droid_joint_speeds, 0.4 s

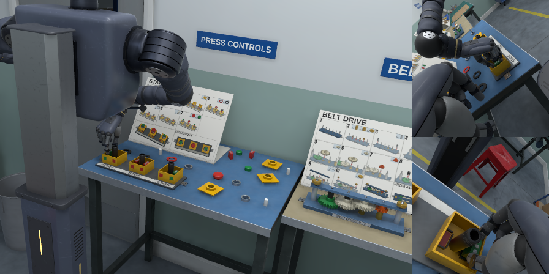R joints 57 -8 -93 61 97 -86 -109, 337 115 53, -1 1 -100, -100 8 1, 10, tips 15 30 124, 15 64 126, 7 45 63, -10 43 56, -22 42 51. L joints 31 72 -47 86 128 -81 -102, 398 359 171, -5 -26 -97, 16 95 -26, 19, tips 15 -23 125, 15 -70 125, 6 -43 74, -10 -41 66, -22 -39 59. Torso joints 790. Camera -843 -676 700, 88 30 -38, 36 -93 8

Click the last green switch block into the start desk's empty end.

[-0.01, -0.01, 0.00, -0.02, -0.01, 0.01, -0.01, 1.00, 0.000, 0.000, 0.000, 0.000, 0.000, 0.000, 0.000, 0.000, 0.000, 0.000, 0.000, 0.000, 0.000, 0.000, 0.000, 0.00, 0.00, 0.00, 0.00, 0.00, 0.00, 0.00, 0.80, 0.000, 0.000, 0.000, 0.000, 0.000, 0.000, 0.000, 0.000, 0.000, 0.000, 0.000, 0.000, 0.000, 0.000, 0.000, 0.000]
